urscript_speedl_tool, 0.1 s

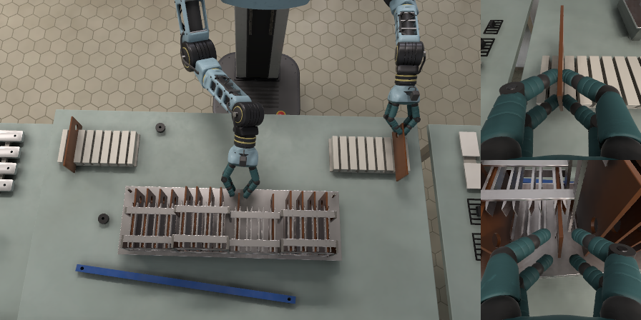R -10 1130 275, -11 58 -81, -99 -5 9, 23, tips 19 -19 131, 19 20 131, -19 19 131, -19 -18 131. L 474 1146 467, 0 57 -82, -100 2 1, 0, tips 19 6 130, 19 -8 130, -19 -7 130, -19 7 130. Base. Camera 1243, -1 95 31, 100 1 0

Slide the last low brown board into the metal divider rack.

speedl(in_tool([-0.057, 0.154, -0.108, 0.18, 0.00, 0.03]), a=5) # right
rq_move(206) # right
set_thumb([0.000, 0.000, 0.000]) # right
set_index([0.000, 0.000, 0.000]) # right
set_middle([0.000, 0.000, 0.000]) # right
set_ring([0.000, 0.000, 0.000]) # right
speedl(in_tool([0.198, 0.050, 0.013, 0.00, 0.00, 0.00]), a=5) # left
rq_move(255) # left
set_thumb([0.000, 0.000, 0.000]) # left
set_index([0.000, 0.000, 0.000]) # left
set_middle([0.000, 0.000, 0.000]) # left
set_ring([0.000, 0.000, 0.000]) # left
set_base([0.000, 0.000, 0.00])
